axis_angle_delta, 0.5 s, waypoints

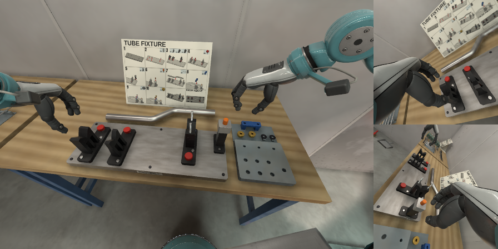R 427 -236 1069, 3 3 -100, 59 81 4, 30, tips 15 24 124, 24 70 125, 6 69 126. L 472 261 1060, 0 0 -100, -100 2 0, 51, tips 15 -14 125, 24 -80 126, 6 -79 125. Base. Camera 154 -13 1338, 66 -11 -75, -17 -99 0

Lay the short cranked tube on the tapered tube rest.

right position: -2.1 -9.1 3.2; rotation: -0.02 0.04 -1.00 32.6; gripper: 3.0; thumb: 0.0 0.0 0.0; index: 0.0 0.0 0.0; middle: 0.0 0.0 0.0
left position: 10.1 -14.1 -7.5; rotation: -0.01 0.00 1.00 12.5; gripper: 5.1; thumb: 0.0 0.0 0.0; index: 0.0 0.0 0.0; middle: 0.0 0.0 0.0
base: 0.0 0.0 0.0
